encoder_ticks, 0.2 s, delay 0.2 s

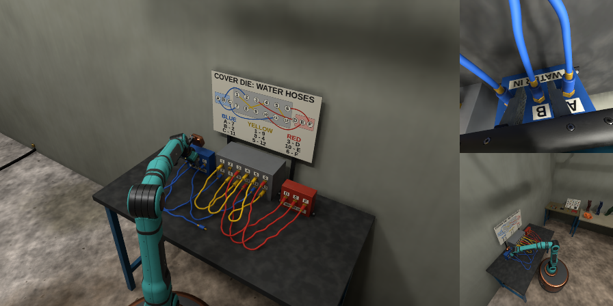R joints -8 1 104 -17 51 37, 753 50 78, 44 -17 -88, 35 94 0, 36. Base. Camera -718 -495 1220, 80 19 -57, 22 -97 0
1953,2059,3230,1853,2631,2466,36,0,0,2048

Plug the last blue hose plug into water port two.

1949,2046,3226,1853,2646,2469,36,0,0,2048
